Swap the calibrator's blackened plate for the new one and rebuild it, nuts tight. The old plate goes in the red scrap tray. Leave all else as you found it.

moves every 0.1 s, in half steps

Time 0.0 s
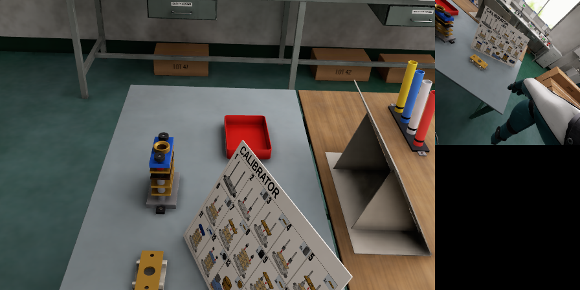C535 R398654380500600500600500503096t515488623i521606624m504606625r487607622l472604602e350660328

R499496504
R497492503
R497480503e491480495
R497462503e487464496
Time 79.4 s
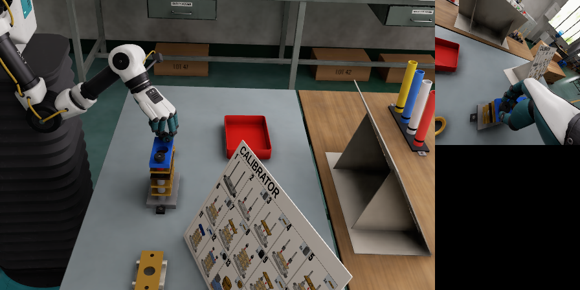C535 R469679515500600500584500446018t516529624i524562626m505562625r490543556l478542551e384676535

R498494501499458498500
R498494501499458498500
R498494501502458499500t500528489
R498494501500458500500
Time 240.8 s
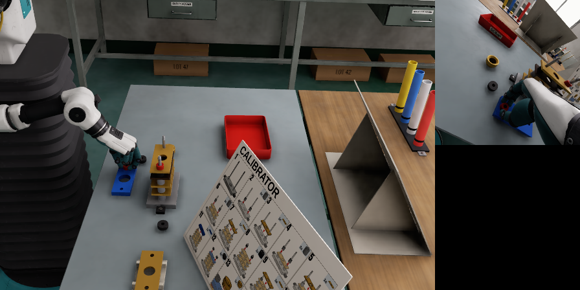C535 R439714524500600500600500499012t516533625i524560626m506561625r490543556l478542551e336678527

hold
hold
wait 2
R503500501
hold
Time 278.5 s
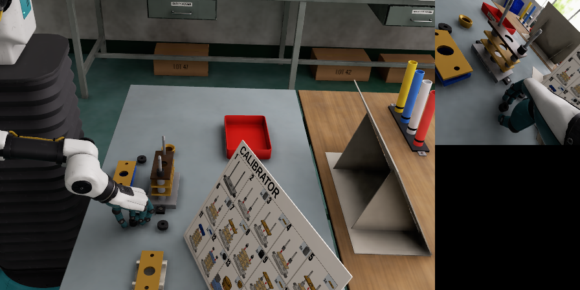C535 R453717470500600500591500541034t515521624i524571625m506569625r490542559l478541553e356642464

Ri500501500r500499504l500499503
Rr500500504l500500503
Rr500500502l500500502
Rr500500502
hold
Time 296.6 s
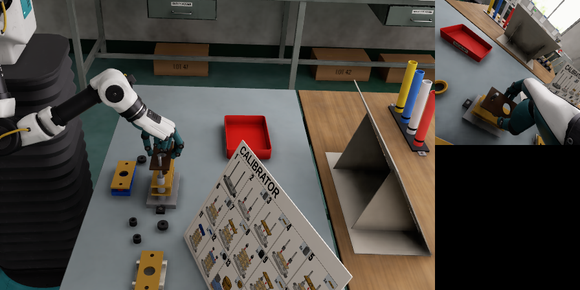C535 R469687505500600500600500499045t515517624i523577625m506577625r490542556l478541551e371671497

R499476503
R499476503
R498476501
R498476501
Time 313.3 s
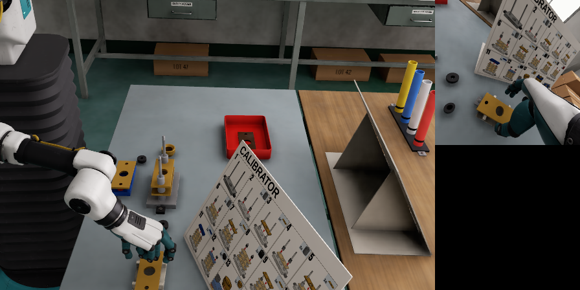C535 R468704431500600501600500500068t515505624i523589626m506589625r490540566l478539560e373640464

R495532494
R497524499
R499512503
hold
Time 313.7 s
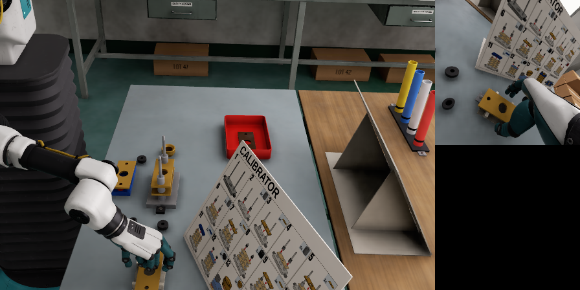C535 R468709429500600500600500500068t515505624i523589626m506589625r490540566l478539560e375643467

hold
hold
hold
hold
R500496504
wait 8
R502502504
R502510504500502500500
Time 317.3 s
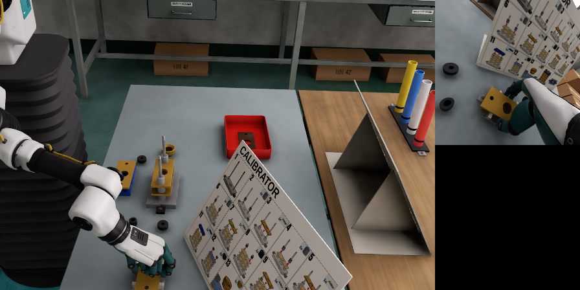C535 R469715430500600500600500499050t515513624i523579626m506579626r490540566l478539560e379646471

Ri500495500
Rt500505500i500498500m500497499
Rt501522497i499490498m500489497r500501498l501501498
Rt503537491i499483496m499482495r500500497
Rt504542487i498479495m499480494r500500497l501500497
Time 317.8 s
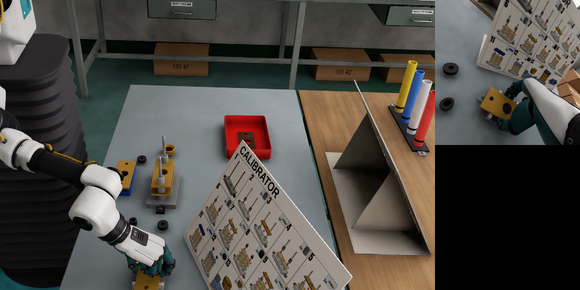C535 R469715430500600500600500499046t515515624i524576625m506576625r490540564l479540558e379646471

R499494503t504543486i498478495m499478493r500500497l500500497
R499488503r500500497
R499478503r500500497l500500498
R498466501i498478494r500500497l500501498
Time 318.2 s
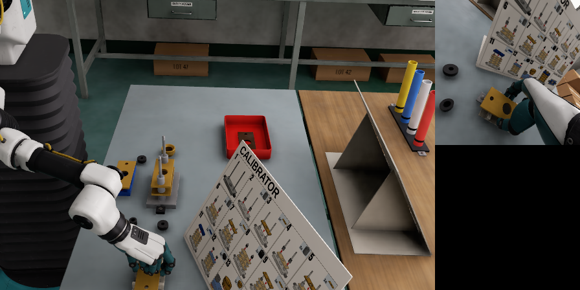C535 R469713430500600501600500499045t515515625i523576625m506576625r490540560l479539555e379646470

R498458501
R499452503t504543485r500501497l500501498
R501452506
R503450510
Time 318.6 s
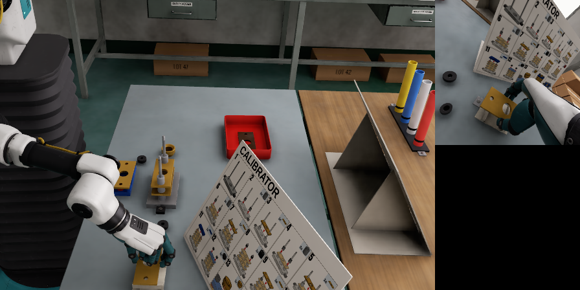C535 R469705430500600500600500499045t515515624i523576625m506576625r490541557l479541552e376642466

R506448517r499501499l500501498
R511438528
R516428537
R516426550r500501499
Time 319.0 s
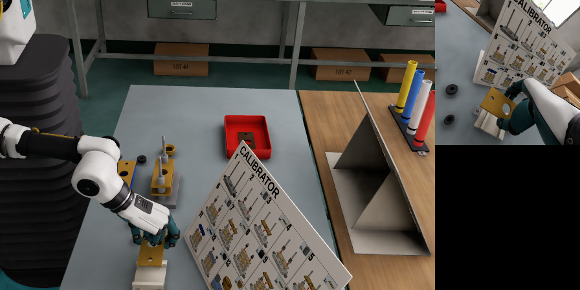C535 R472694435500600500600500499045t515515624i523576625m506576625r490542557l478542551e373637463

R516428559500498500500
R514436569
R512442574
R509448578
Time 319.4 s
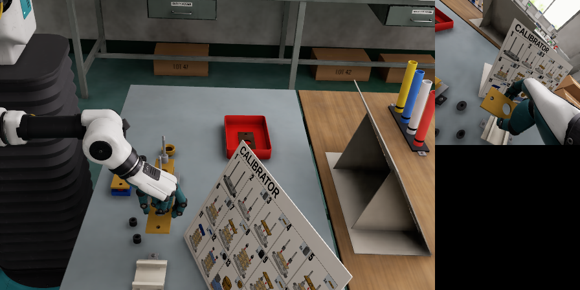C535 R475683448500600500600500499045t515515624i523576625m506576625r490542556l478542551e371633460

R508448581
R507454581
R504458585
R496470587500500500500
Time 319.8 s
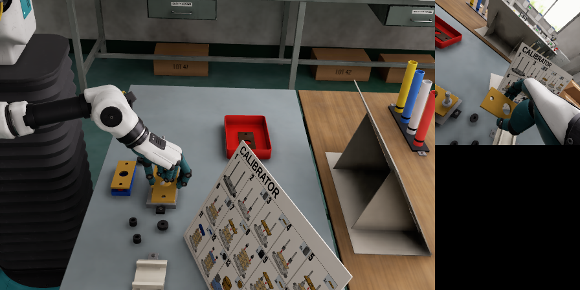C535 R476675464500600500600500499045t515515624i523576625m506576625r490542556l478542551e372634461

R491478589
R484486590498500501500
R484488590
R482490591498502501500
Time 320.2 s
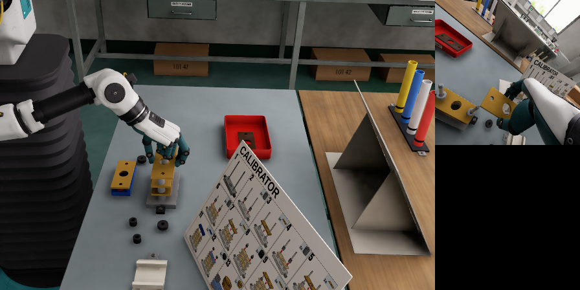C535 R474673481500600499600500499045t515515624i523576625m506576625r490542556l478542551e372643466

R481492592
R480494590498500501500
R482496585
R484496572
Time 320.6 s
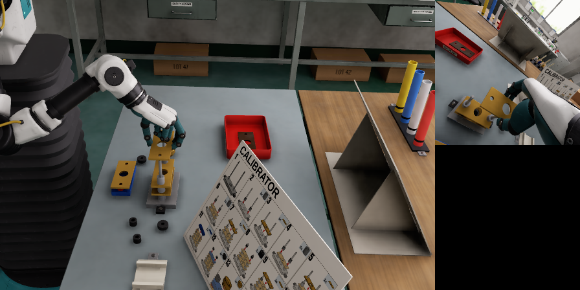C535 R470672498500600498600500498045t515515624i523576625m506576625r490542556l478542551e376659482

R488498557498500501500
R493504539
R497512526
R498516514
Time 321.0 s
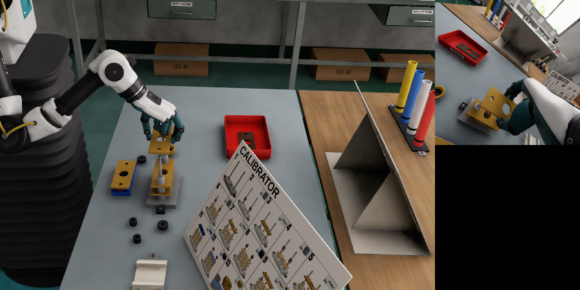C535 R469674505500600498600500498045t515515624i523576625m506576625r490542556l478542551e378668495

R498514510
R498508505
hold
Rt503543485r500501500
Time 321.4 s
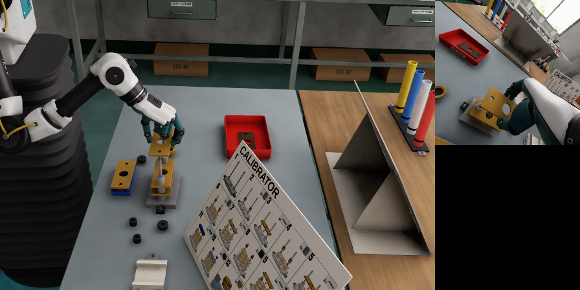C535 R469677505500600498600500498045t515515624i523576625m506576625r490542556l478542551e377669497

hold
hold
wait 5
R498500501
R498502501
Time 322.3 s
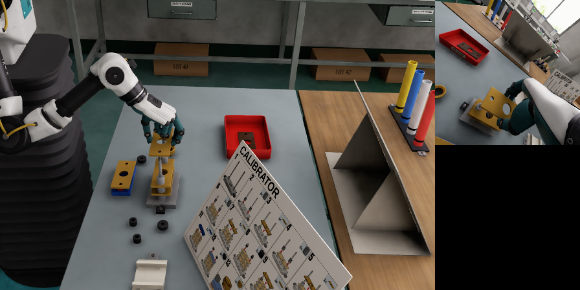C535 R469677505500600498600500498045t515515624i523576625m506576625r490543556l478542551e377669497

R498504501
R499502503
R499502503
R499502503499500498500
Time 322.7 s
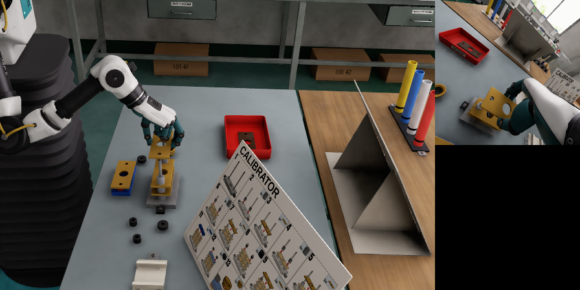C535 R469678505499600498600501498045t515515624i523576625m506576625r490543556l478542551e376669497

R498502501
R498502501
R498500501
R499500503
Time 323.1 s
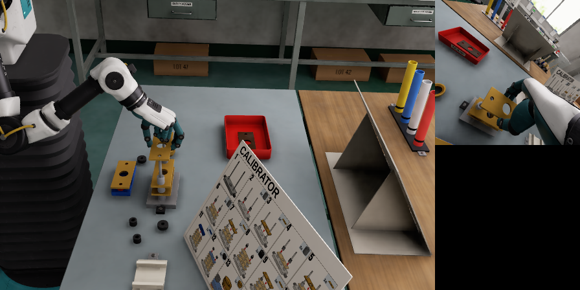C535 R469680505500600497600500498045t515515624i523576625m506576625r490543556l478542551e375670497

hold
hold
R499496503
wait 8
R499502503
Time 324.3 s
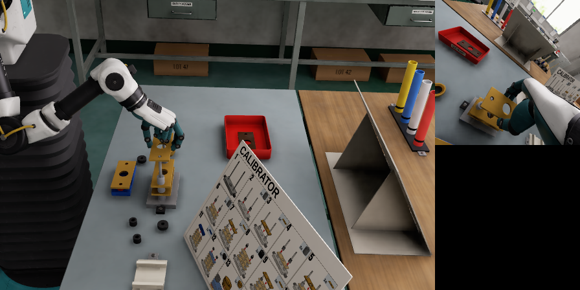C535 R469680505500600497600500498045t515515624i523576625m506576625r490543556l478542551e375670497

R499508503
R497512504
R497512504
R497514504
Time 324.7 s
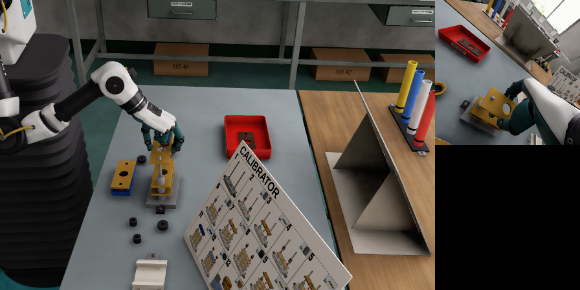C535 R469683505500600497600500498045t515515624i523576625m506576625r490543556l478542551e374671498

R499514503
R499514503
R498516501
R498516501
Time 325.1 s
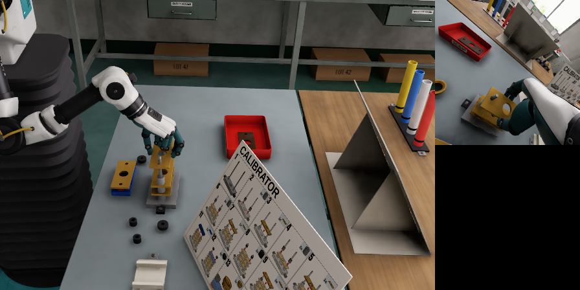C535 R469687505500600498600500498045t515515624i523576625m506576625r490543556l478542551e372672500

R499516503
R499514503
R499516503
R499516503
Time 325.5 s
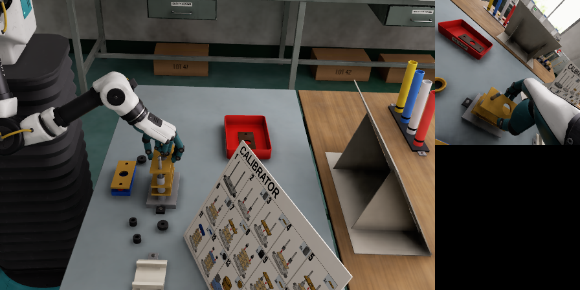C535 R469691505500600497600500498045t515516624i523576625m506576625r490543556l478542551e371673501

R499516503
R500510500
R500508500
R498506501
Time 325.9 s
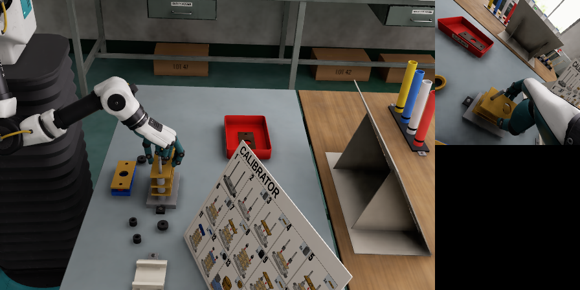C535 R469694505500600498600500498045t515516624i523576625m506576625r490543556l478542551e370673502

R499504503
R499500503
R499498503
hold
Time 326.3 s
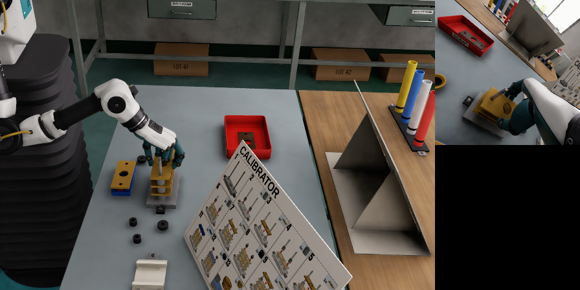C535 R469695505500600497600500498045t515516624i523576625m506576625r490543556l478542551e370673502

hold
hold
R499496503t503533491i499484497m500484495
Rt501512499i500494500m500494499
Rt500499500i500501500m500501500
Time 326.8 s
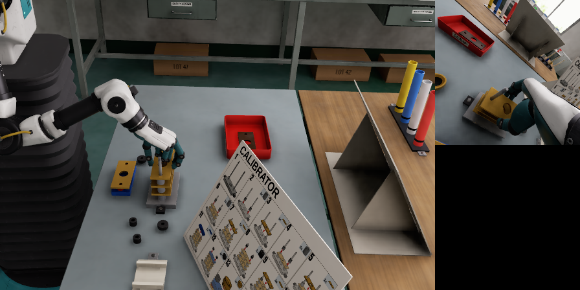C535 R469695505500600497600500498047t515514625i524576626m506577626r490543556l478542551e370674502

Rt500497500i500503500m500503500
Rt500496500i500505500m500505500
Rt500487499i500515500m500514500r500498503l500499504
Rt500490500i500511500m500510500r500499503l500499503
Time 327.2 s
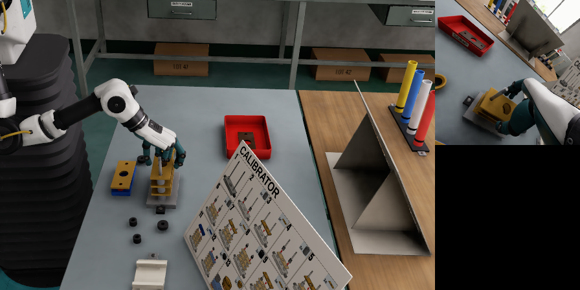C535 R469695505500600497600500498066t515506624i524587626m506587626r490542558l478541553e370673502

Rt500495500i500505500m500506500r500498506l501498506
Rt500501500l500500503
Ri500499500m500499500l500500503
Rr500500502l500500502
Rr500500502
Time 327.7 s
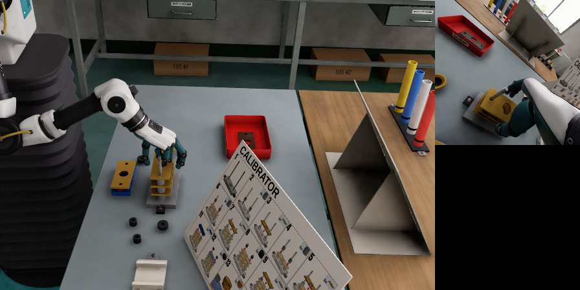C535 R469695505500600497600500498069t515504624i524589626m506589626r490541564l478540558e370673502

Rr500500502
Rr500500502l500500501
hold
hold
R499498503l501499501
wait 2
R501488502
R500474500
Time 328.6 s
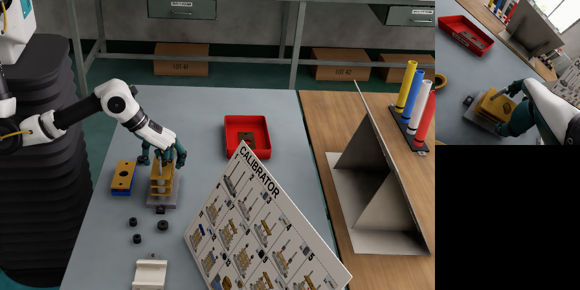C535 R469695505500600497600500498069t515504624i524589626m506589626r490541566l479539560e370673502

R500456500502500499500
R500444500
R500438500503500501500
R500436500
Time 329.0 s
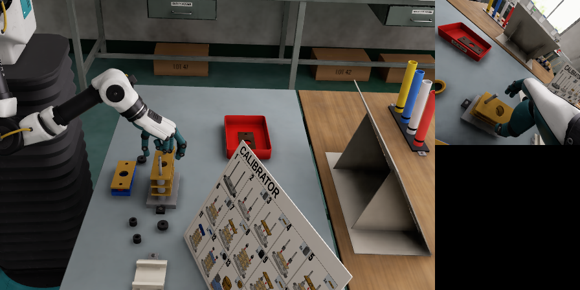C535 R469686505500600499600500498069t515504624i524589626m506589626r490541566l479539560e373671498

R501436502503498501500
R501440502
R501460502
hold
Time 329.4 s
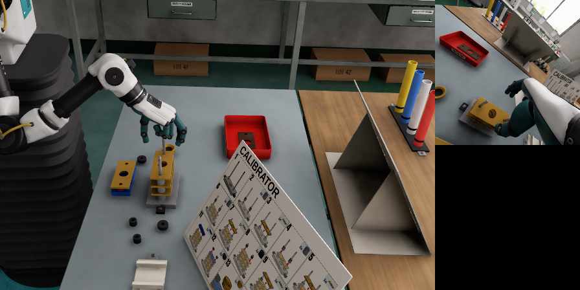C535 R469675504500600500600500499069t515504624i524589626m506589626r490541566l479539560e377667493

hold
R499496503
hold
R502494486500496500500t500512500i500490500m500488500
R507488459500488500500
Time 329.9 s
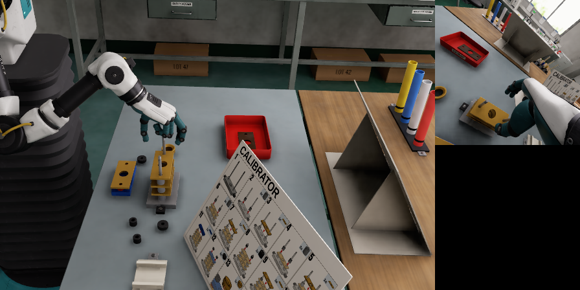C535 R470675504500600500600500500065t515507624i524587626m506586626r490541566l479539560e377666491

R508488431500480500500t500511500i500490500m500488500
R509494413502474499500t500504500
R504508409502470499500t500502500i500495500m500496500
R500528413502470499500t500503500i500495500
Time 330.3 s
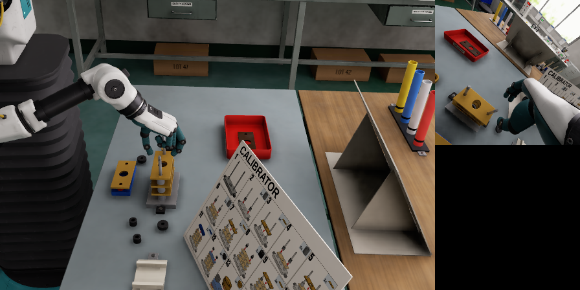C535 R471675488500600500599500516043t515517624i524576626m506574626r490541566l479539560e371644467

R492550426500472500500t501500500i500498500
R486570440500474500500t501508499i500495499m500496499r500500499l500500499
R476580452499476498500t500502500i500499500m500500499r500499500l500501500
R469582460499478498500m500501500l500501500
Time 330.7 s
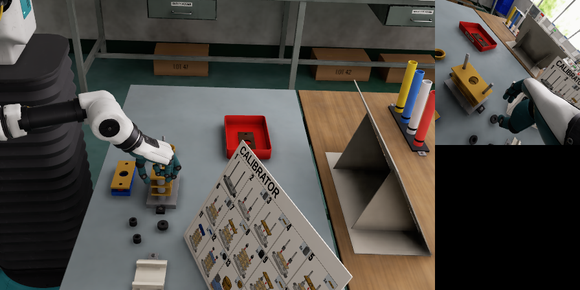C535 R469687475500600500594500534034t515522624i524571625m506571625r490540565l479539559e366634460

R455578468500482500500r500500501l500500501
R442572482
R434568492
R438562501
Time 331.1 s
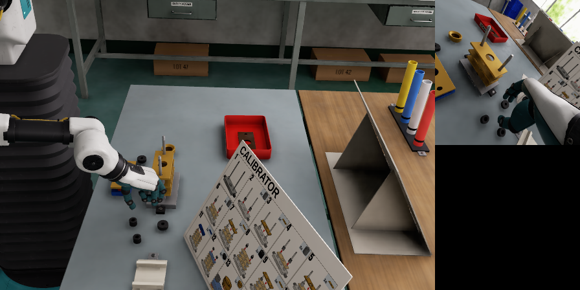C535 R458702470500600500591500541037t515520624i524573626m506573626r490540566l479539560e360630458

R457552503
R478540504
R495524503
hold
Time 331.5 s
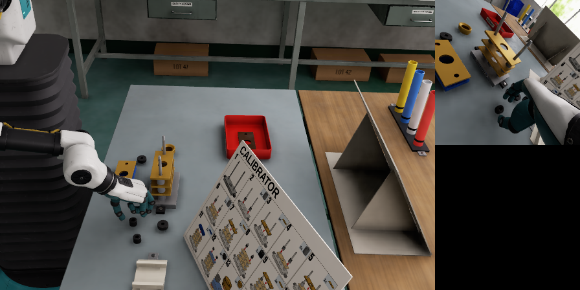C535 R453711471500600500591500541037t515520624i524573626m506573626r490540566l479539560e357634459

hold
hold
hold
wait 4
R499504503
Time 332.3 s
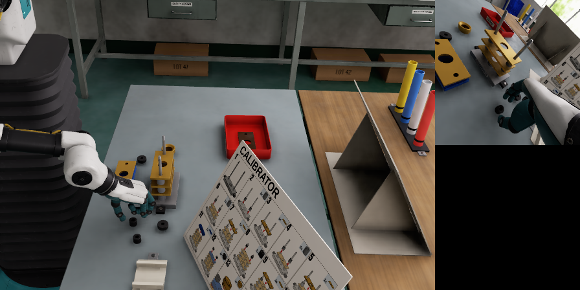C535 R453711471500600500591500541037t515520624i524573626m506573626r490540566l479539560e357634460

R499512503
R498518501
R500518500
R498516501
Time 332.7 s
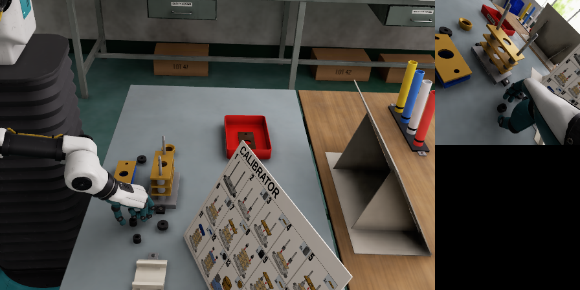C535 R453715470500600500591500541037t515520624i524573626m506573626r490540566l479539560e356639462

R499514503
R499508503
hold
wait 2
Rt500506500i500493500m500495500
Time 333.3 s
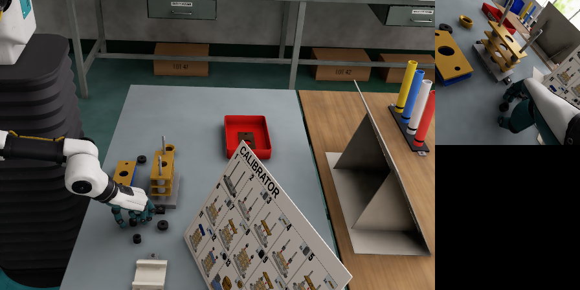C535 R453717470500600500591500541037t515520624i524573626m506573626r490540566l479539560e356642464

hold
Ri500493500m500494500
Rt500505500i500493500m500494500
Rt500504500i500493500m500494500
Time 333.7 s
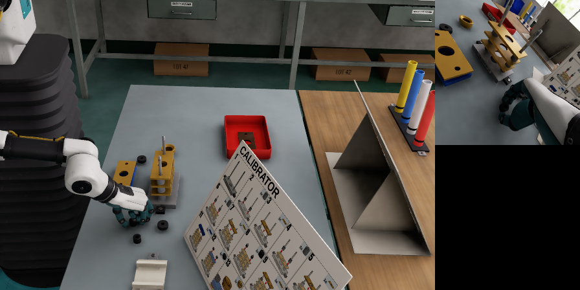C535 R453717470500600500591500541024t515527624i524564626m506566626r490540566l479539560e356642464

Rt500504500i500493500m500494500
Rt500504500i500493500m500494500
Rt500500499i500498499m500494500
Rm500494500
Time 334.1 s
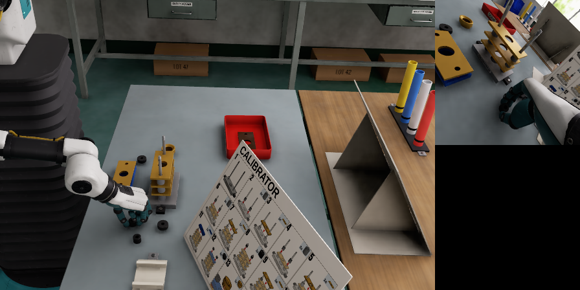C535 R453717470500600500591500541014t515529625i524558627m506559626r490540566l479539560e356642464

Rm500494500
Rt500501500i500499499m500499499
Rt500506499i499496499m500499498r500500499l500500499
Rt501510498i499494499m500498498r500500497l500500497
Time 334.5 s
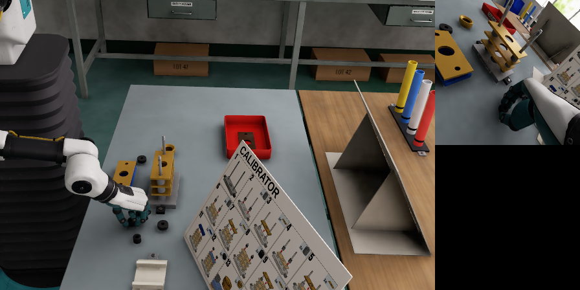C535 R453717470500600500591500541013t515528624i524558625m506556625r490540566l479539560e356642464

R499494503t501513497i499494498m500496498l501500497
R499486503i499493498r500500497
R501474502m499495498r500500497l501501497
R504460503
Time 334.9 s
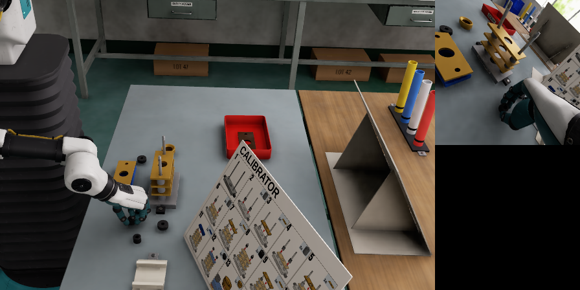C535 R453715470500600500591500541011t514530624i524558626m507555625r490540562l479539556e356639462

R506448504r500500497l500500498
R520442504i498492497m500497499r500500497l500500498
R536440505
R552436506m500499500r500501497l500501498
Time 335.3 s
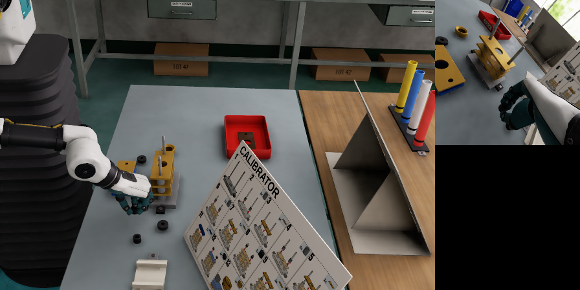C535 R456705471500600500591500541009t514531624i525558626m506553624r490540559l479540553e359630458

R560430508
R556424515500508500500
R545418524500516500500t503510497r499501499l500501499
R532412533499524498500
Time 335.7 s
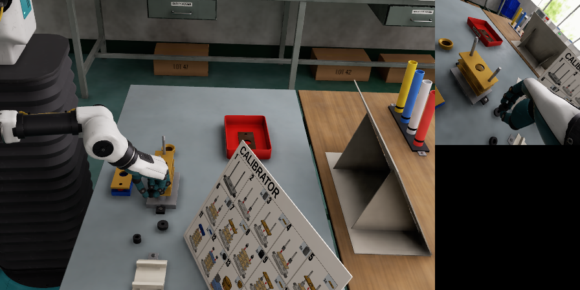C535 R467691473500600500593500537009t514531624i525558626m506554625r490541557l479541552e365633460

R523410538499526498500
R515418548500528500500i497491497r500501499
R512428561500528500500
R508452579500524500500
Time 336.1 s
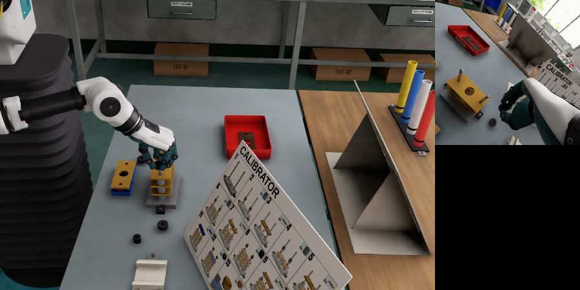C535 R470677480500600500598500522009t514531624i524558626m506554625r490542556l478542551e368634460

R502472590500522500500
R497488597500520500500
R493494595500518500500
R492498584498516501500
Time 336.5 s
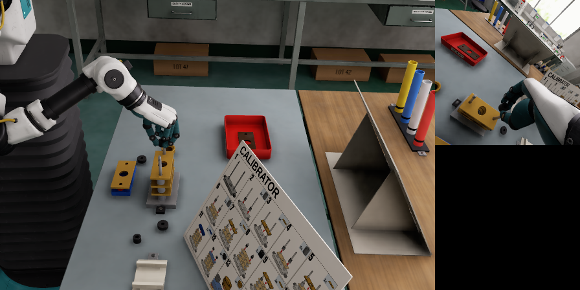C535 R470672499501600501600499505009t515531624i524559626m506553625r490542556l478542551e375658481

R493502572498512501500
R496506560
R498508550
R498508541
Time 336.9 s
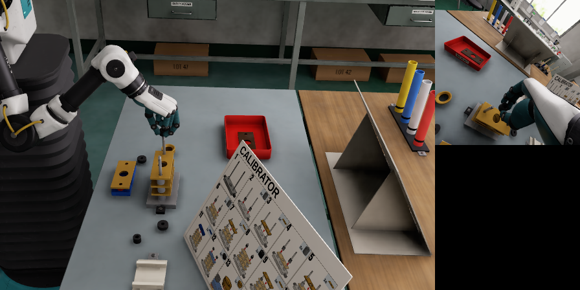C535 R470673511501600500600499500009t515531624i524559626m506553625r490542556l478542551e381671503

R497506530501500502500
R498502519
hold
Rt502509498i498489496m501500500r500501500l500500499
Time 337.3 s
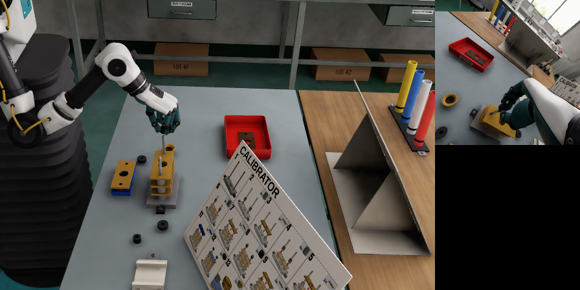C535 R470675515500600501600500500009t515531624i524559626m506553625r490542556l478542551e382673510

hold
hold
hold
hold
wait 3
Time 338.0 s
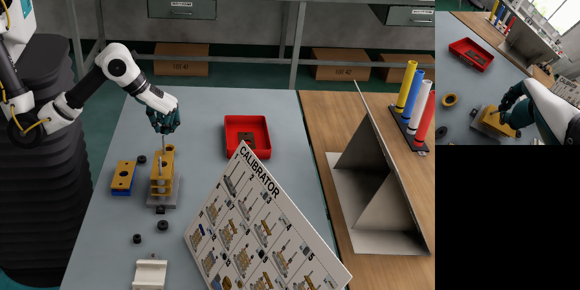C535 R470675515500600501600500500010t515531624i524558626m507554625r490543556l478542551e382673510

R496500502496500497500
R496504500495500494500
R494506501495500494500
R496504500
